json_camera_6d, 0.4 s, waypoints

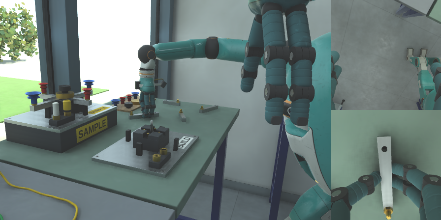R -78 14 1132, -4 97 25, 43 25 -87, 10, tips 0 -13 144, 12 13 146, -12 13 146. L 113 -20 327, -3 96 26, 3 -26 96, 126, tips 0 75 145, 12 -74 147, -12 -74 147. Base. Camera 1150, 3 -96 -26
{"right": {"position": [-0.078, 0.014, 1.132], "rotation": [0.901, -0.076, 0.426, 0.431, 0.246, -0.868], "gripper": 0.010, "thumb": [0.000, -0.013, 0.144], "index": [0.012, 0.013, 0.146], "middle": [-0.012, 0.013, 0.146]}, "left": {"position": [0.113, -0.020, 0.327], "rotation": [-0.999, -0.042, 0.023, 0.034, -0.262, 0.965], "gripper": 0.126, "thumb": [0.000, 0.075, 0.145], "index": [0.012, -0.074, 0.147], "middle": [-0.012, -0.074, 0.147]}, "base": [0.000, 0.000, 0.000]}

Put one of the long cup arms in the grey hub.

{"right": {"position": [-0.077, -0.009, 1.125], "rotation": [0.901, -0.076, 0.427, 0.432, 0.246, -0.868], "gripper": 0.000, "thumb": [0.000, 0.016, 0.126], "index": [0.012, -0.013, 0.133], "middle": [-0.012, -0.013, 0.133]}, "left": {"position": [0.113, -0.020, 0.327], "rotation": [-0.999, -0.042, 0.023, 0.034, -0.262, 0.965], "gripper": 0.126, "thumb": [0.000, 0.075, 0.145], "index": [0.012, -0.074, 0.147], "middle": [-0.012, -0.074, 0.147]}, "base": [0.000, 0.000, 0.000]}
